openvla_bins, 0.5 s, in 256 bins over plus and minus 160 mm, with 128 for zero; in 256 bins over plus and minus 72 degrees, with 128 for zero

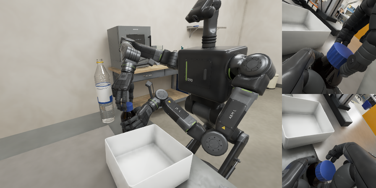R -60 45 586, 4 93 35, -36 34 -87, 59, tips 15 10 125, 24 84 125, 6 84 126, -10 40 66, -22 39 60. L -77 122 613, -91 40 9, -6 -34 94, 47, tips 15 -14 123, 20 -75 125, 4 -78 125, -12 -82 121, -27 -84 109. Camera 384, -5 -94 -35

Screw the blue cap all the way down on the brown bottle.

128 128 128 126 101 118 157 128 128 128 128 128 128 128 128 128 128 128 128 128 128 128 128 128 128 128 128 128 85 128 128 128 128 128 128 128 128 128 128 128 128 128 128 128
